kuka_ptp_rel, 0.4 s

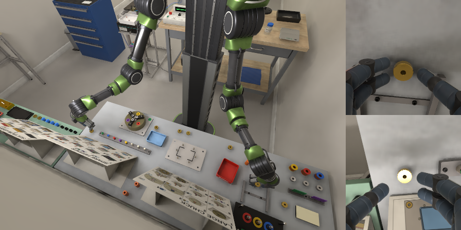R joints 18 26 66 -37 -76 -112, 611 -459 917, 0 0 -100, -14 99 0, 36, tips 0 -27 145, 12 26 146, -12 26 146. L joints 41 12 80 -35 -72 -116, 415 589 871, 0 0 -100, -17 99 0, 34, tips 0 26 145, 12 -25 146, -12 -24 147. Torso joints 741. Base. Camera 798 337 1808, -48 -32 -81, -50 86 -4

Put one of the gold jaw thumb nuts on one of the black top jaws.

L: PTP_REL {A1 -0.09, A2 0.01, A3 -0.49, A4 -0.12, A5 0.34, A6 0.37}
L: GRIP(34.2)
